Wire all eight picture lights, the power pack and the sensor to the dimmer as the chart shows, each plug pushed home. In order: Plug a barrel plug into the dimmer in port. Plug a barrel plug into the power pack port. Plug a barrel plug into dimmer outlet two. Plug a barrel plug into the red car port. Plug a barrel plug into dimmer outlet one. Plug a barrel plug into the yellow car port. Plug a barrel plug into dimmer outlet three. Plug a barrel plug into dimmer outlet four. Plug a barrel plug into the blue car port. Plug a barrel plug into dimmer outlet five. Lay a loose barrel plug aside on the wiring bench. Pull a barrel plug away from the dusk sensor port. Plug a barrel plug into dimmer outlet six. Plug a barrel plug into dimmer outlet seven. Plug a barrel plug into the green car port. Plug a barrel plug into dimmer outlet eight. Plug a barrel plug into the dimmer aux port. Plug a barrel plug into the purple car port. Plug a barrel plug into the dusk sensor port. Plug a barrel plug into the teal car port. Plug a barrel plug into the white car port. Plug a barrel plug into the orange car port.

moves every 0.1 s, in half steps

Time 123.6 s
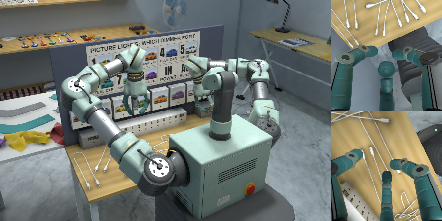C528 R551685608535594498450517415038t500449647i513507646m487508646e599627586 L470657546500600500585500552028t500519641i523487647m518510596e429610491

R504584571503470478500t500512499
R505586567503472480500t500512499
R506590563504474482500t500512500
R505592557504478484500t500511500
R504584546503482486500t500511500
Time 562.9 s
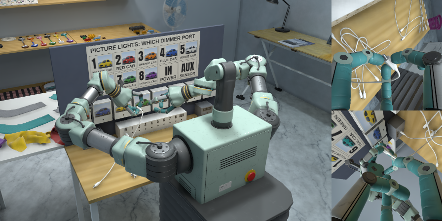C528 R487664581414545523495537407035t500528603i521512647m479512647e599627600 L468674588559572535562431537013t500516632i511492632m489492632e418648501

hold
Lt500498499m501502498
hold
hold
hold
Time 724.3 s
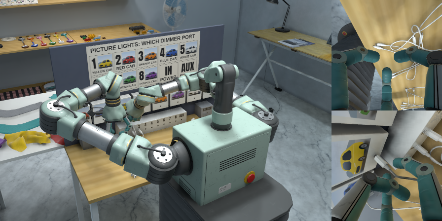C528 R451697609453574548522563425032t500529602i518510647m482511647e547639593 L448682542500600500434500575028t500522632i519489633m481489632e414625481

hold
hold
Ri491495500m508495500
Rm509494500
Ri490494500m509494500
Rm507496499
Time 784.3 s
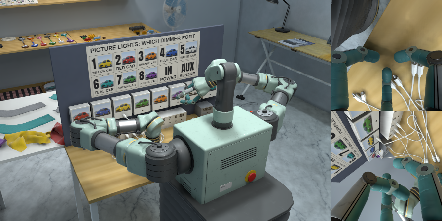C528 R517666604417555512516543411031t500528603i518511646m482510646e633650593 L487725542500600500400500493028t500522632i519489633m481489632e424659511

hold
hold
L499498496
hold
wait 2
L498506500
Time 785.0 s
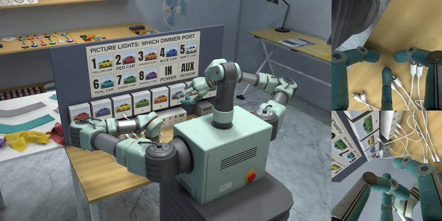C528 R517666604417555512516543411031t500528603i518511646m482510646e633650593 L486725542500600500400500493028t500522632i519489633m481489632e424659510

L496512499500502500500
L496514501
L497510503
L497504512
L497502520
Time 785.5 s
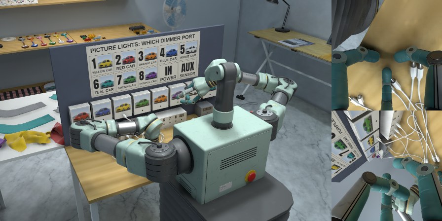C528 R517666604417555512516543411031t500528602i518511646m482510646e633650593 L486728544500600500400500494028t500522632i519489633m481489632e424661510

L498500524
L502498525
L506496526
L510496527
L512496527
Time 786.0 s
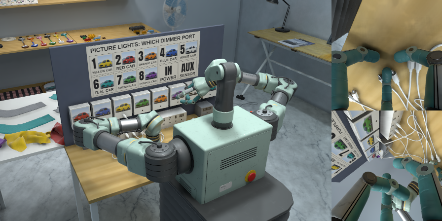C528 R517666604417555512516543411031t500528602i518511646m482510646e633650593 L487728550500600500400500494028t500522632i519489633m481489632e427661514

L514498528
L514498528
L512498529
L507498530t500500501
L503498530
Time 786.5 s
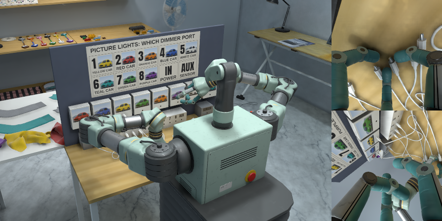C528 R517666604417555512516543411031t500528603i518511646m482510646e633650593 L489728557500600500400500494028t500522633i519489633m481489632e431660518

L502498525
L500498518
L499498506
L495498495
hold
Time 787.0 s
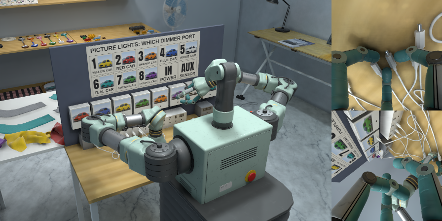C528 R517666604417555512516543411031t500528603i518511646m482510646e633650593 L489728560500600500400500494028t500522633i519489633m481489632e432660520

hold
L499498496
hold
hold
hold
L498500500500508500500
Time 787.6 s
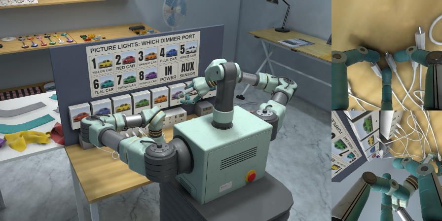C528 R517666604417555512516543411031t500528602i518511646m482510646e633650593 L489728560500600500400500494028t500522633i519489633m481489632e432660519

L495500503500516500500
L495502503
L498502500500508500500t500500499
hold
hold
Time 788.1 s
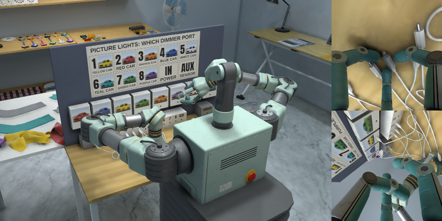C528 R517666604417555512516543411031t500528602i518511646m482510646e633650593 L488728560500600500400500502028t500522632i519489633m481489632e432660520

hold
hold
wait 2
L499500498t500501501
hold
hold
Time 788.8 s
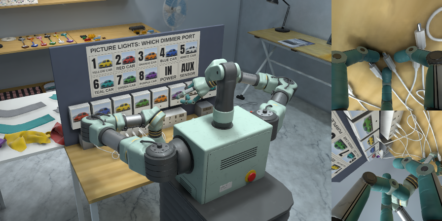C528 R517666604417555512516543411031t500528602i518511646m482510646e633650593 L488729560500600500400500502028t500522632i519489633m481489632e432660520

hold
hold
Lt500495501i495503500m504502501
Lt500495501
Lt500495500m504502500
